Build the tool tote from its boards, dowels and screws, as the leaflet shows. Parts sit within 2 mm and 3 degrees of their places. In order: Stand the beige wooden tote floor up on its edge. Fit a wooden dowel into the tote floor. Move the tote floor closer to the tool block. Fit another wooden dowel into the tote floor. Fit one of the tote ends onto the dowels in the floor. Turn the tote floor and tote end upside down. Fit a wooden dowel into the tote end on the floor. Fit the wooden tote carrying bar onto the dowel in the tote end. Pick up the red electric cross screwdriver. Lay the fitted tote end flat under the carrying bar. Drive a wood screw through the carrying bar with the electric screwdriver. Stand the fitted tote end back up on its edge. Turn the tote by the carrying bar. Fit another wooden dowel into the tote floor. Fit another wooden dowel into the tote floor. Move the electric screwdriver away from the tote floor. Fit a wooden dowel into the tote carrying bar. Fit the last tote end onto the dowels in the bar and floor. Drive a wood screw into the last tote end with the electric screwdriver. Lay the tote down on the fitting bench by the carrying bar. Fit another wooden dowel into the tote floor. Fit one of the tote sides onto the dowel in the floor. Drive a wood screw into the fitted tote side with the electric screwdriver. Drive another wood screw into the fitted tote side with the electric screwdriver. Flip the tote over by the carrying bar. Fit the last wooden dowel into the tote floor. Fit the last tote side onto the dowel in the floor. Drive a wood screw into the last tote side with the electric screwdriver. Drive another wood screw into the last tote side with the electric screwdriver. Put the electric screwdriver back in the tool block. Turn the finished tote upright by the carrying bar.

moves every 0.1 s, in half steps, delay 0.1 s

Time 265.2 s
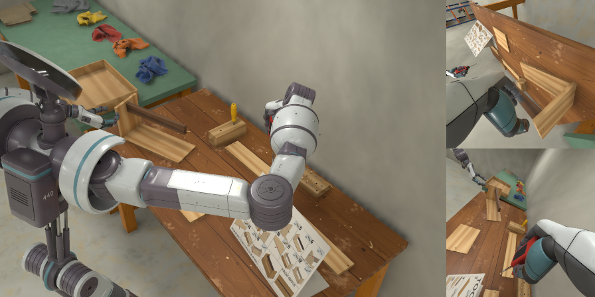C541 R546763581500600500464500593035t520530653i529586655m505586654e531719450 L363819682550525583423468556045t521475653i530410654m506409655e228740605

L496518500497498495500
L496522505495500492500
L488552508488498481500
L481572515483496473500e510560494
L478584514481494470500e513568494
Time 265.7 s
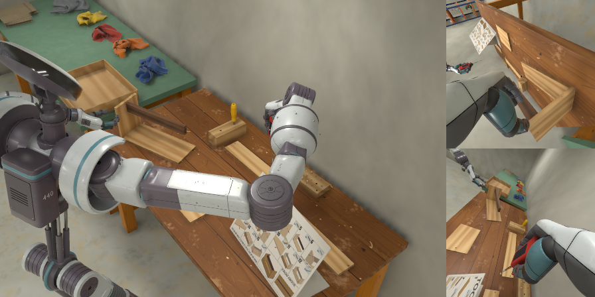C541 R546763581500600500464500593035t520530653i529586655m505586654e531719450 L361825683551525582420478556045t521475653i530410654m506409655e229744605

L485572517484494475500e516560499
L498548523490496485500
L510522522
L510506515499500498500
hold
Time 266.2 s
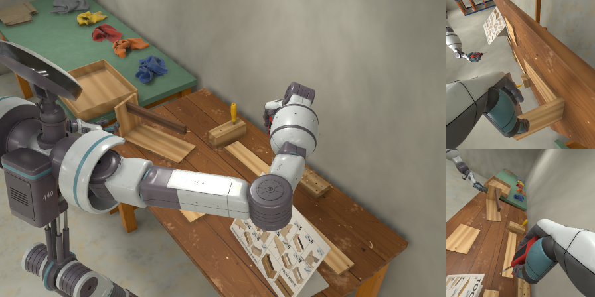C541 R546763581500600500464500593035t520530653i529586655m505586654e531719450 L359840688552525581416499554045t521475653i530410654m506409655e233757605

hold
hold
hold
L506506513500498500500
L514510529499496498500
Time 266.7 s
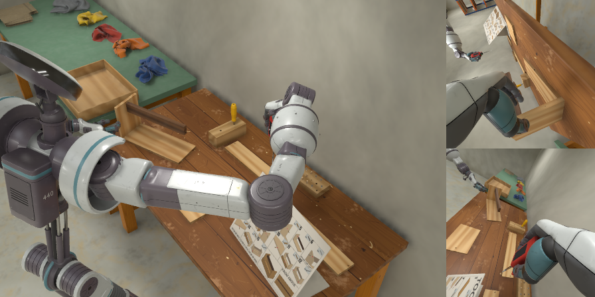C541 R546763581500600500464500593035t520530653i529586655m505586654e531719450 L360840689552526581416499554045t521475653i530410654m506409655e233758605

L523514544
L529516550
L532516553
L531516552
L531514552
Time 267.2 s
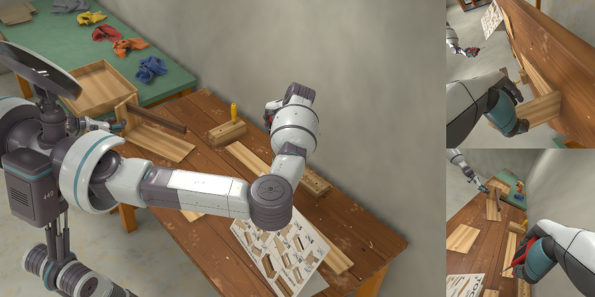C541 R546763581500600499464500593035t520530653i529586655m505586654e532719450 L366844699552526582415500553045t521475653i530410654m506409655e240765610

L530516547
L526512540
L519510530
L509504518
hold
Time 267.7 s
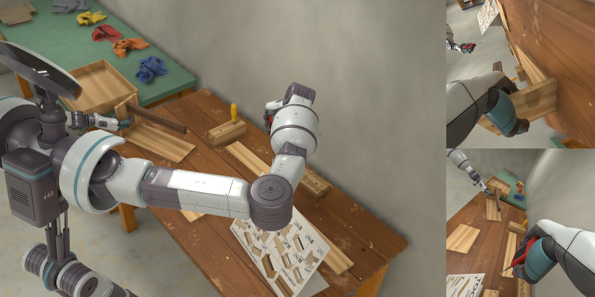C541 R546763581500600499464500593035t520530653i529586655m505586654e532719450 L373847710552526582415500553045t521475653i530410654m506409655e250771617

L497500499
hold
Lt500498501i500501501m500502500
Lt500495501i500504501m500506500
Li500505500
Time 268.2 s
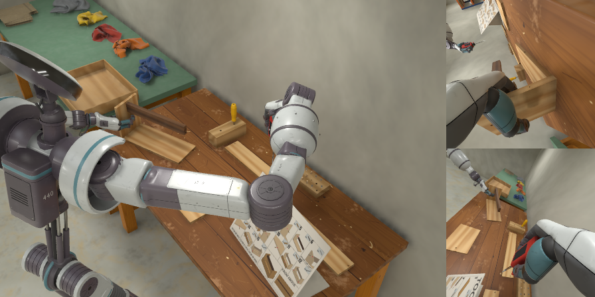C541 R546763581500600500464500593035t520530653i529586655m505586654e532719450 L373847711551526582415500553045t521475653i530410655m506409655e251771617

Lt500495500i500507500m500506500
Lt500495500i500507500m500506500
Lt500495500i500506500m500506500
Lt500495500i500507500m500506500
Lt500495500i500507500m500506500
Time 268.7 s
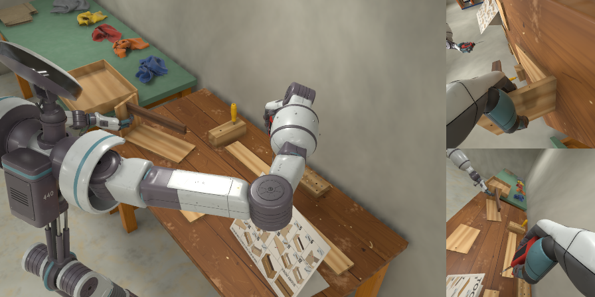C541 R546763581500600500464500593035t520530653i529586655m505586654e531719450 L373847711551526582415500553028t521467654i529419655m506419655e251771617

Lt500495500i500507500m500506500
Lt500494499i500501499m500501499
Lt500494500m500499499
Lt500495500
Lt500496500
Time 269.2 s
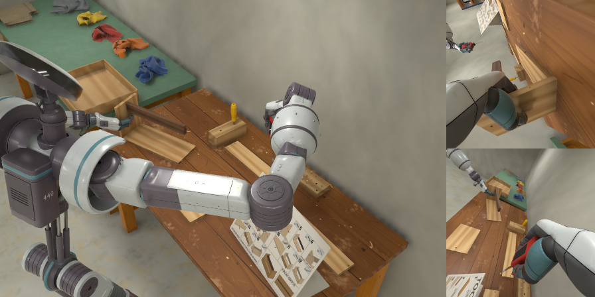C541 R546763581500600500464500593035t520530653i529586655m505586654e531719450 L373847711551526582415500553016t522459653i530423655m506423655e251771617

Lt500495500
Lt500495500
Lt500495500
Lt501484494i500512496m500506498
Lt504467484i500524491m501513495
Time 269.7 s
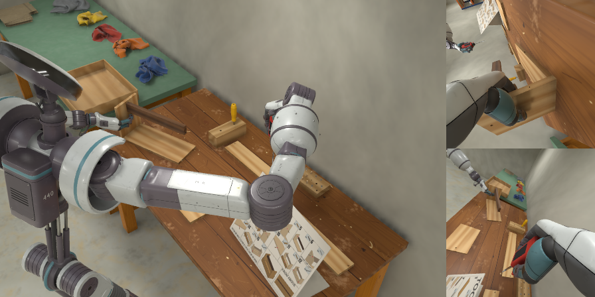C541 R546763581500600500464500593035t520530653i529586655m505586654e532719450 L373847711551526582415500553012t522454654i530422655m506421655e251771617

Lt507455474i499533485m501518492
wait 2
Lt505456475
hold
L499500498
L502490496502500503500
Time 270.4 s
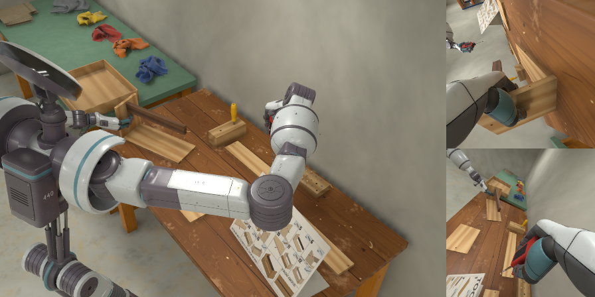C541 R546763581500600500464500593035t520530653i529586655m505586654e532719450 L373847711552526582415501553008t523452653i533424654m506423654e251771617

L506478494504500507500
L509464492506500510500
L513454491506500510500
L515454490508500512500
L516452488509500513500
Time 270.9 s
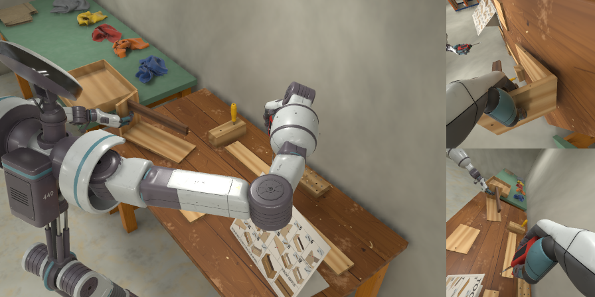C541 R546763581500600500464500593035t520530653i529586655m505586654e531719450 L375841710550526583416493553008t524452653i534424654m506423654e249767618

L519448488509498513500
L519450488507498515500
L519452485507500515500
L522450486509500513500
L522454486509500513500i495532485
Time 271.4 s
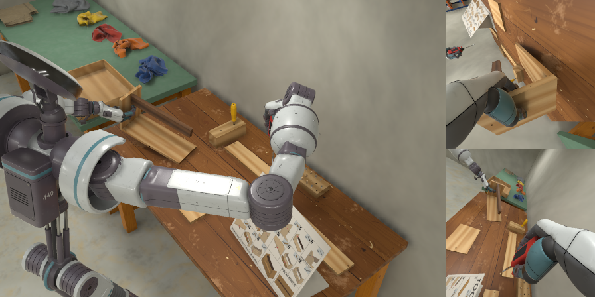C541 R546763581500600500464500593035t520530653i529586655m505586654e532719450 L380827707546525585417477551008t524452653i534424654m506423654e246756620

L524454485509500513500
L525454484509500513500
L527454483507500515500
L527456483507500515500
L529456482508500512500
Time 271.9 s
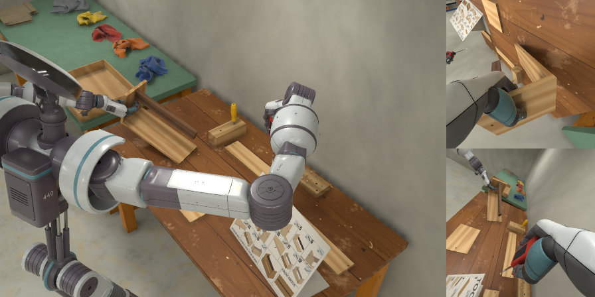C541 R546763581500600499464500593035t520530653i529586655m505586654e532719450 L386817703544524587421465550008t523452653i532424654m506423654e248747624

L529460482508500512500e515470516
L530458481509500513500
L530458481507500515500
L532462480507498515500
L534462478508498512500
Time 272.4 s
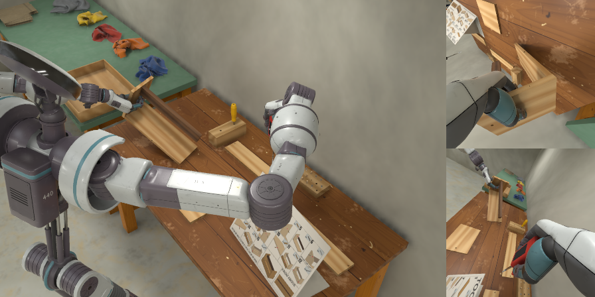C541 R546763581500600499464500593035t520530653i529586655m505586654e531718450 L393807699541523588426452547008t523452653i532423654m506423654e252737629

L535462477509500513500
L535462477509500513500
L536464479509500513500
L538466478508500512500
L539468475508500512500
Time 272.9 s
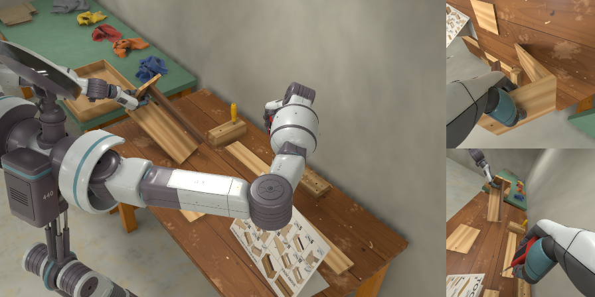C541 R546763581500600499464500593035t520530653i529586655m505586654e531718450 L401798694538521590432440543008t523452653i532424654m506423654e258732634

L539468475509498513500
L539470475509498513500
L542470476509500513500
L538474478508500512500
L525482484505500508500
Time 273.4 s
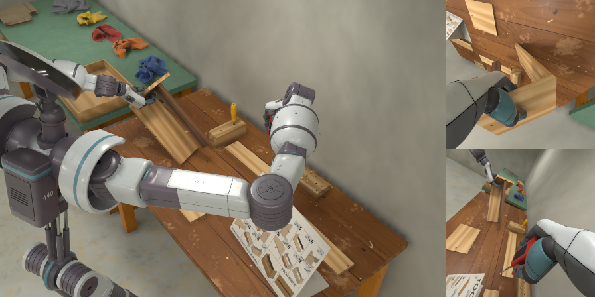C541 R546763581500600499464500593035t520530653i529586655m505586654e531718450 L411790688536519591440430538008t523452653i532424654m506423654e268728640

L512494492
hold
hold
hold
hold
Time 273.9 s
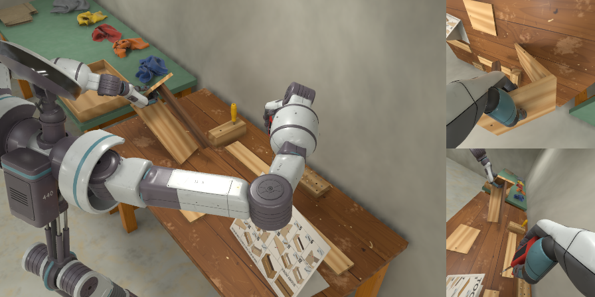C541 R546763581500600499464500593035t520530653i529586655m505586654e531718450 L413789686535518592442428537008t523452653i532424654m506423654e272727642

L519490488503500505500e524488511
L534480479506500510500e546482520
L544476472509500513500e558480525
L545478474509498513500e563482524
L545478474509498513500e566480525
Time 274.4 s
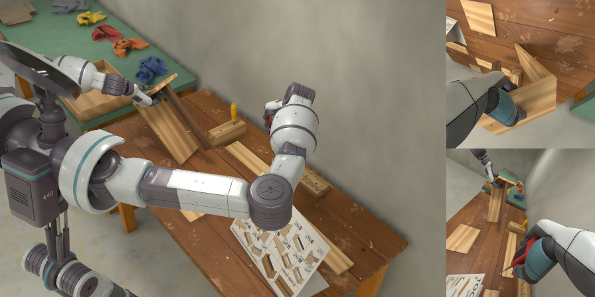C541 R546763581500600499464500593035t520530653i529586655m505586654e531719450 L419786683534517592447422534008t523452653i532424654m506424654e279724645

L544480472509500513500e571482521
L544484472509500513500e570482520
L547484473509500513500
L547486473509500513500
L547488473509500513500
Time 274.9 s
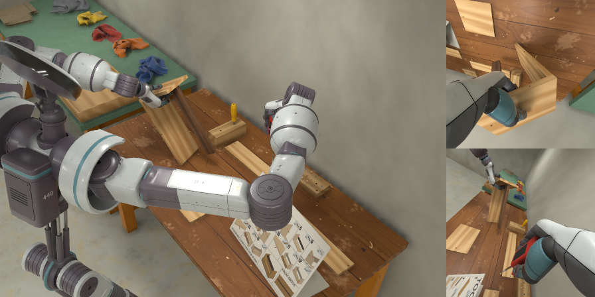C541 R546763581500600499464500593035t520530653i529586655m505586654e531719450 L429781676533514594456414528008t523452653i532424654m506424654e295719650

L547490473509498513500
L547492473509498513500
L547494473509500513500e580480506
L546496471509500513500
L546496471509500513500
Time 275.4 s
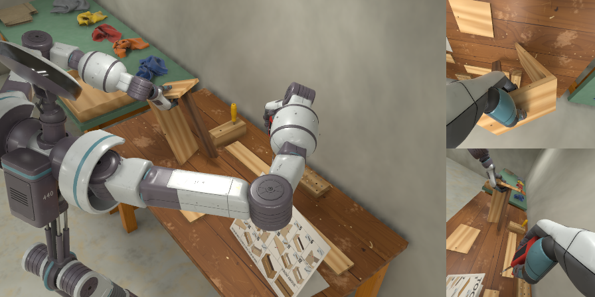C541 R546763581500600499464500593035t520530653i529586655m505586654e531719450 L441778669531510594467408521008t523452653i532424654m506424654e314715653

L547498473507500515500
L547500473507500515500
L547502473509498513500
L547504473509498513500
L547506473509500513500e581490489
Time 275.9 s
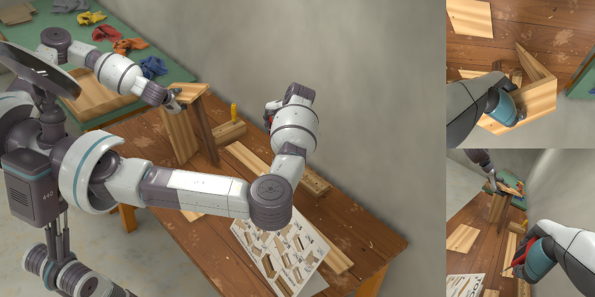C541 R546763581500600499464500593035t520530653i529586655m505586654e531718450 L452777662530507595478403514008t522453653i532425654m506424654e333712653

L544506472509500513500t507455475i497532485m501516493e577490487
L540508474509500513500e574494486
L540510477506500513500e569498485
L536510479506500513500
L534510478508500512500
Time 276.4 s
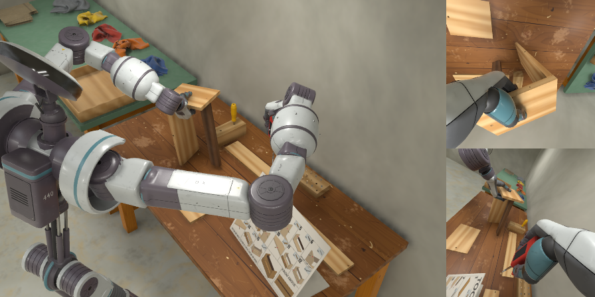C541 R546763581500600499464500593035t520530653i529586655m505586654e532719450 L463778655530504595489401507008t523453653i531425654m507424654e352710650

L534512478508500512500
L534512478506498510500
L531510482504498510500
L524508485504500510500
L515506490
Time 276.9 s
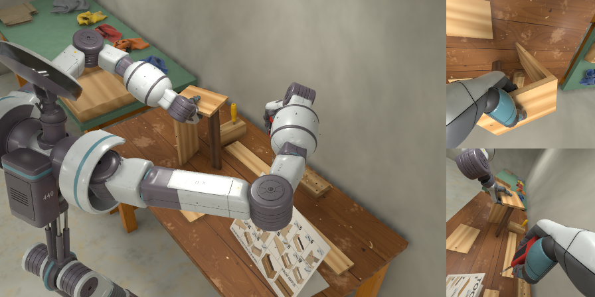C541 R546763581500600499464500593035t520530653i529586655m505586654e531719450 L472780650529501596498400502008t523453653i531425654m507424654e367711645

L507504496502500503500
Rt508546481i500467487m502483494
hold
hold
hold
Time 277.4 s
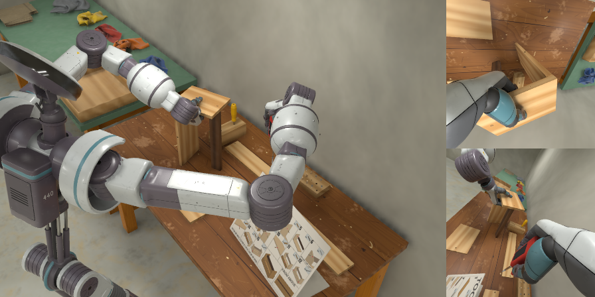C541 R546763581500600500464500593035t522530653i528586654m506586654e531719450 L473780649529500596500400500008t523453653i531425654m507424654e371711643

Le503494498
Le509472492
Le518448484
Rt504547481 L500500500e523436476
Le524436475
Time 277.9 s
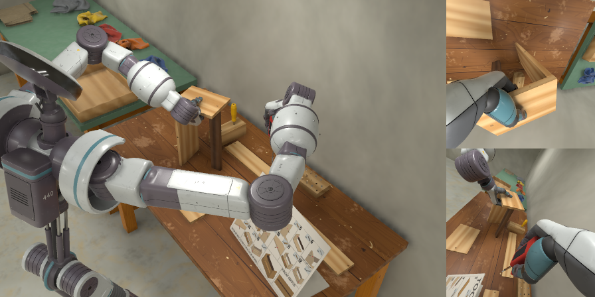C541 R546763581500600500464500593035t523530653i528586654m506585654e531719450 L473780649529500596500400500008t523453653i531425654m507424654e372705642

Le525436472
Le522446474
hold
hold
hold
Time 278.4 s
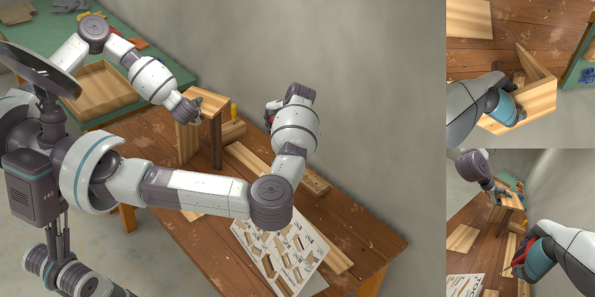C541 R547763581500600500464500593035t522530653i528586654m506586654e531719450 L473781649529500596500400500008t523453653i531425654m507424654e378692636

hold
hold
L500498500
hold
hold
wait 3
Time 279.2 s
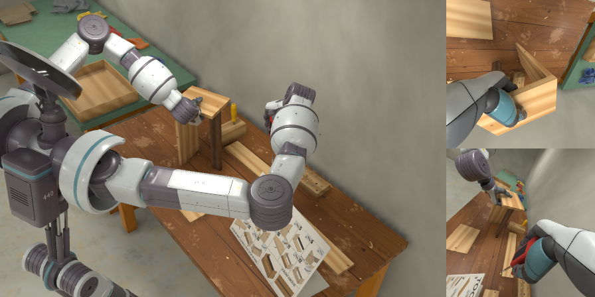C541 R546763581500600500464500593035t522530653i528586654m506586654e531719450 L473780649529500596501400500008t523453653i531425654m507424654e378692636

Rt503547481
hold
hold
hold
Lt508455475
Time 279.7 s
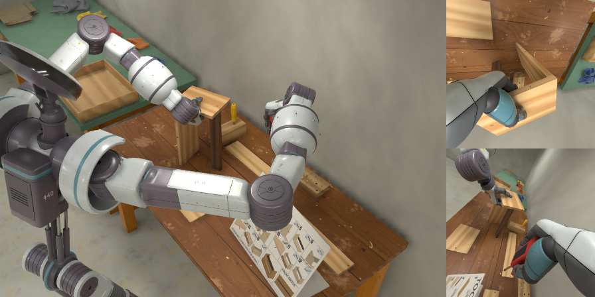C541 R546763581500600500464500593035t521530653i528586654m506586654e531719450 L473780649529500596501400500008t523453653i531425654m507424654e378692636

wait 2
Lt504471487i498520492m500509496
Lt501495498i499504499m500502499
Lt500501500i500499500m500499500
hold
Lt500501500
Li500500499m500500499
Lt500504500i500497500m500497500
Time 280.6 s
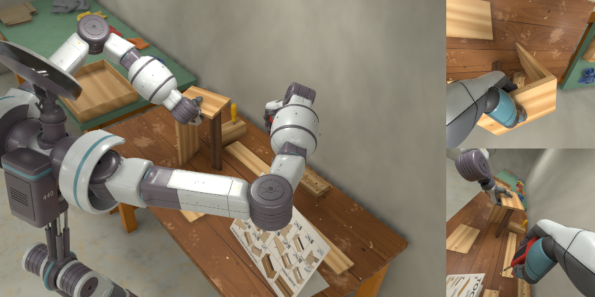C541 R546763581500600500464500593035t521530653i528586654m506586654e531719450 L473780649529500596501400500013t522455653i531422655m507422654e378692636

Lt500511500i500492500m500492500
Lt499514500i499488500m499487500
Lt499514500i499488500m499488500
Lt499509500i499494500m499493500
Li499499500m500499500
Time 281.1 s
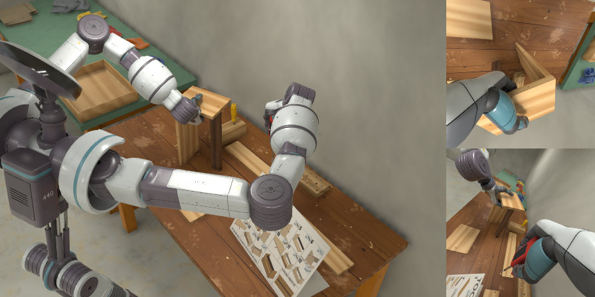C541 R546763581500600500464500593035t521530653i528586654m506586654e531719450 L473780649529500596501400500041t521470653i531409654m506408654e378692636

Li499502500m500502500
Li500503500m500503500
L499500498i500502500
hold
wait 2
R517492496503500498500 L494502483t500504500i500496500m500497500e494520509
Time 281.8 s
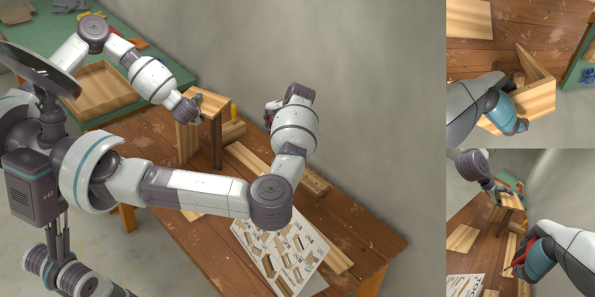C541 R546763581500600500464500593035t521530653i528586654m506586654e531719450 L473780649529500596501400500041t521473653i530411654m506411654e378692636

R536486494505500497500 L488502463t500507500i500493500m500493500e489538516
R560478483508500497500 L481504441t500510500i500490500m500490500e490560521
R577476472508500495500 L479500426t500511500i500489500m500489500e501550513
R585482451 L475502409500500496500t500510500i500491500m500491500e516530499
R577492432 L478502398499500491500
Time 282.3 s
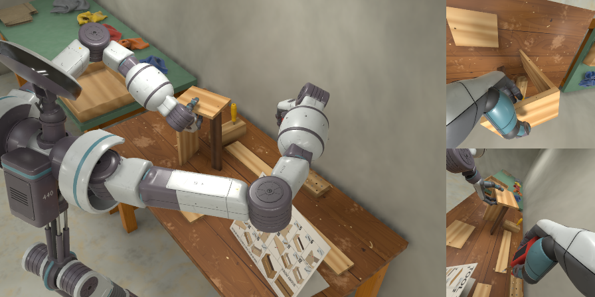C541 R560759577503600505464496593035t521530653i528586654m506586654e531719449 L469781636529501596500400501064t521484653i530400655m506399654e376701639

R552504417498500501500 L488508403495502482500
R522518419493500504500 L501518419489502471500
R502520440490500504500 L511524443485504465500
R492514465492500503500 L517524456484506463500
R491506487 L518524465484506463500
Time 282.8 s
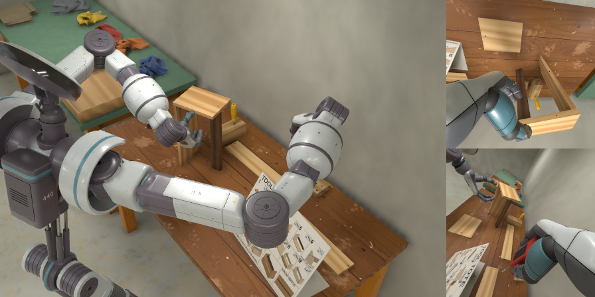C541 R569762559501600502464498593035t521530653i528585654m506586654e528722439 L469785615532503595479403510072t521488653i530396654m506396654e380709639

R495502496 L518526465484506463500
R499498498 L518530465485506465500
L516532466485506465500e485552510
L513536473485508462500e480554510
L512540478485508462500
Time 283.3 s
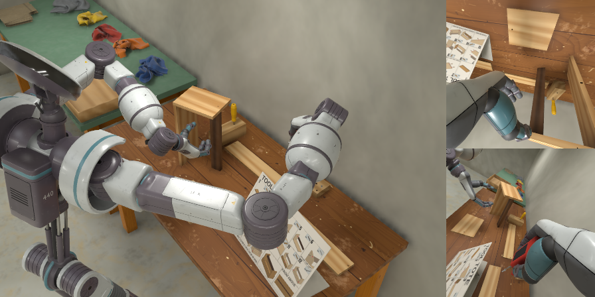C541 R568763558500600501464499593035t521530653i528585654m506586654e527722438 L474792606537506593451417525072t521488653i530396654m506396654e377722641

L508548483484508463500
L509548487485508465500
L506548491486508464500
L504548495485508462500
L499546503485508462500e446570508
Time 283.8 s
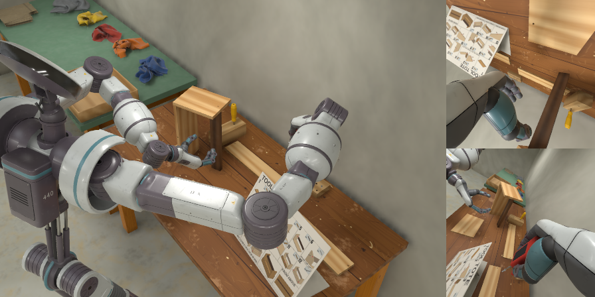C541 R568763558500600501464500593035t521530653i528585654m506586654e527722438 L476803602543506590429441538072t521488653i530396654m506396654e369740644

L496542512486508464500e439564508
L491538523486508464500e430560509
L485536529484508463500e422560507
L482532535484508463500e416556506
L481530541486506464500e417552501
